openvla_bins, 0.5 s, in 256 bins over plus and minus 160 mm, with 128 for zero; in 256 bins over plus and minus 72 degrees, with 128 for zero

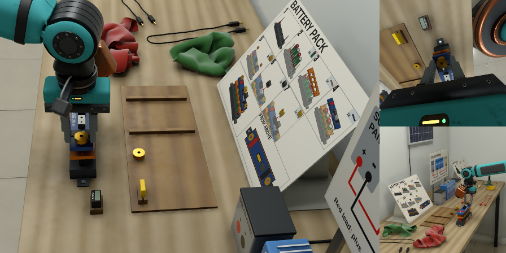R -207 16 885, -11 75 65, -99 0 -16, 36. Camera 719, 11 -75 -65

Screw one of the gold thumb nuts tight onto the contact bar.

128 128 127 127 133 132 0
